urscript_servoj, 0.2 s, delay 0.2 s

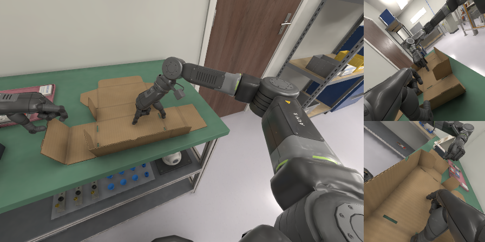R joints 94 48 -85 86 111 -64 -47, 548 -182 12, 1 -2 -100, 19 98 -2, 71, tips 15 -10 122, 15 108 123, 6 44 74, -10 40 66, -22 39 59. L joints 83 29 -57 61 118 -83 -68, 583 97 79, -4 -34 -94, 11 93 -34, 28, tips 15 -17 106, 16 -76 108, 7 -44 75, -10 -40 66, -21 -39 60. Torso joints 180. Base. Head -32 38. Camera 148 -45 442, 56 -41 -72, -52 -85 9
servoj([1.6411, 0.8371, -1.4886, 1.5030, 1.9405, -1.1108, -0.8245]) # right
rq_move(67) # right
set_thumb([0.015, -0.010, 0.122]) # right
set_index([0.015, 0.108, 0.123]) # right
set_middle([0.006, 0.044, 0.074]) # right
set_ring([-0.010, 0.040, 0.066]) # right
set_little([-0.022, 0.039, 0.059]) # right
servoj([1.4568, 0.5050, -0.9876, 1.0708, 2.0656, -1.4562, -1.1850]) # left
rq_move(181) # left
set_thumb([0.015, -0.017, 0.106]) # left
set_index([0.016, -0.076, 0.108]) # left
set_middle([0.007, -0.044, 0.075]) # left
set_ring([-0.010, -0.040, 0.066]) # left
set_little([-0.021, -0.039, 0.060]) # left
set_torso([0.180])
set_base([0.000, 0.000, 0.0000])
set_head([-0.5521, 0.6632])

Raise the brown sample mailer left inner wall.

servoj([1.6311, 0.8294, -1.5020, 1.4998, 1.9294, -1.1098, -0.8248]) # right
rq_move(73) # right
set_thumb([0.015, -0.008, 0.123]) # right
set_index([0.017, 0.111, 0.121]) # right
set_ring([-0.010, 0.041, 0.065]) # right
set_little([-0.021, 0.039, 0.059]) # right
servoj([1.4629, 0.5419, -1.0501, 1.0190, 2.0071, -1.4958, -1.2680]) # left
rq_move(180) # left
set_thumb([0.016, -0.017, 0.107]) # left
set_index([0.016, -0.076, 0.107]) # left
set_ring([-0.010, -0.041, 0.066]) # left
set_base([0.000, 0.000, 0.0001])
